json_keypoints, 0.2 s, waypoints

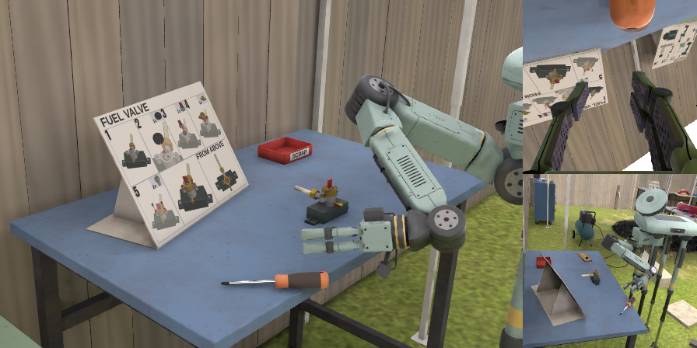R 371 490 88, 78 60 -20, -56 80 22, 50. Base. Camera -384 1311 631, 70 -63 -35, -66 -75 3
{"arm": {"points": [277.3, 418.8, 111.4, 390.1, 462.4, 79.7, 351.1, 518.5, 95.4]}, "base": [0.0, 0.0, 0.000]}

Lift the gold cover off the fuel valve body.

{"arm": {"points": [285.1, 414.6, 131.7, 398.1, 448.3, 90.2, 366.4, 507.3, 110.9]}, "base": [-0.1, 0.0, 0.000]}
